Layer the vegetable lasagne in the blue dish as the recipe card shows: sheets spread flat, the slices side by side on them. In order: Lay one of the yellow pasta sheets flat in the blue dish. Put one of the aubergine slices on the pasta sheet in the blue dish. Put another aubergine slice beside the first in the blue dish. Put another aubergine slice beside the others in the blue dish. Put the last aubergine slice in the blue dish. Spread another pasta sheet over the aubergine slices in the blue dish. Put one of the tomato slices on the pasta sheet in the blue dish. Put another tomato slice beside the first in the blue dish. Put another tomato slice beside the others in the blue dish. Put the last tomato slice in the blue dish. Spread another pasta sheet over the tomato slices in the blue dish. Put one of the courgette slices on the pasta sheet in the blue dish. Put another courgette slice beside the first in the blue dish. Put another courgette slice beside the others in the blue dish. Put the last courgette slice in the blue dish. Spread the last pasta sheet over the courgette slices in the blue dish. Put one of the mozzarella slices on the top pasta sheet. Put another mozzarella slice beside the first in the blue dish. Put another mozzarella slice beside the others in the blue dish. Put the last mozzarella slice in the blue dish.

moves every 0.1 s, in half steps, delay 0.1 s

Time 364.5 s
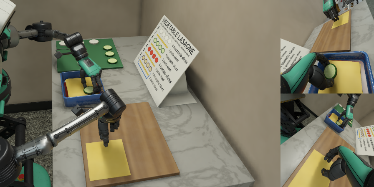C535 R484678427504599483478517596027t515525625i524568625m506568625r490541566l479539560e425641365 L458683512501600500420501560047t515485624i524422625m506424625r490459560l479460554e387655591

L500506500
L500500500
L499498498
hold
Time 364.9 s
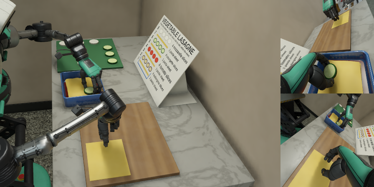C535 R484678427504599483478517596027t515525625i524568625m506568625r490541566l479539560e425641365 L459684512501600500420501560047t514485624i524422625m506424625r490459560l479460554e388655591

hold
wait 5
L498500501t501496500i500502500m500501500r499500501l500500501
Lt501501500i500498500m500497500r500500502l500500502
Lt500505500i500494500m500492500r500500504l501502503
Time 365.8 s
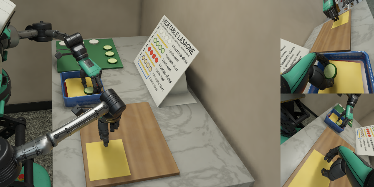C535 R484678427504599483478517596027t515525625i524568625m506568625r490541566l479539560e425641365 L458684512501600500420501560047t515485624i524422625m506423625r490459560l479460555e387655591

Lt500506500i500494500m500492500l501502503
Lt500506500i500495500l500501503
Lt500503500i500498500r500500502
hold
